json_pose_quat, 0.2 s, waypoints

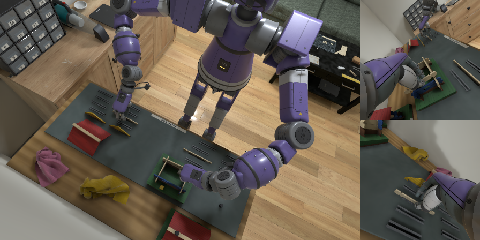R 374 -328 42, 7 0 -100, 100 0 7, 13, tips 15 33 125, 23 61 126, 7 60 125, -10 40 66. L 513 75 122, 0 -7 -100, -1 100 -7, 0, tips 15 -39 124, 23 -54 126, 6 -53 125, -10 -43 56. Base. Camera 739 54 970, -46 -13 -88, -45 89 11
{"right": {"position": [0.374, -0.328, 0.042], "rotation": [0.025, 0.705, 0.708, 0.024], "gripper": 0.013, "thumb": [0.015, 0.033, 0.125], "index": [0.023, 0.061, 0.126], "middle": [0.007, 0.060, 0.125], "ring": [-0.010, 0.040, 0.066]}, "left": {"position": [0.513, 0.075, 0.122], "rotation": [0.001, 0.005, -0.999, 0.037], "gripper": 0.000, "thumb": [0.015, -0.039, 0.124], "index": [0.023, -0.054, 0.126], "middle": [0.006, -0.053, 0.125], "ring": [-0.010, -0.043, 0.056]}, "base": [0.000, 0.000, 0.000]}

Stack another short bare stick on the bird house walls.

{"right": {"thumb": [0.015, 0.032, 0.125], "middle": [0.007, 0.061, 0.125]}, "left": {"position": [0.510, 0.076, 0.120], "rotation": [-0.005, 0.001, -0.999, 0.053], "thumb": [0.016, -0.051, 0.120], "index": [0.022, -0.048, 0.123], "middle": [0.006, -0.046, 0.122], "ring": [-0.010, -0.042, 0.056]}}
